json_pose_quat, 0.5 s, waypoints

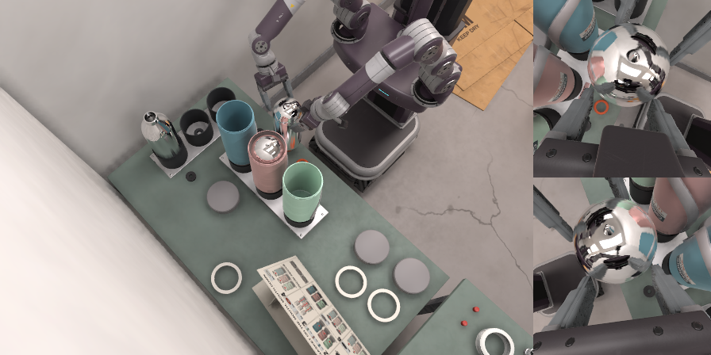R 473 -139 267, 11 47 -88, 98 -21 1, 75. L 472 -36 269, 11 -47 -88, -97 -23 0, 74. Base. Camera 1001 409 1574, -22 -27 -94, -71 70 -4
{"right": {"position": [0.473, -0.139, 0.267], "rotation": [0.155, -0.753, -0.610, -0.196], "gripper": 0.075}, "left": {"position": [0.472, -0.036, 0.269], "rotation": [0.154, 0.761, -0.599, 0.194], "gripper": 0.074}, "base": [0.000, 0.000, 0.000]}

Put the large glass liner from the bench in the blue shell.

{"right": {"position": [0.473, -0.132, 0.270], "rotation": [0.164, -0.751, -0.608, -0.199], "gripper": 0.072}, "left": {"position": [0.472, -0.043, 0.273], "rotation": [0.159, 0.759, -0.599, 0.200], "gripper": 0.072}}
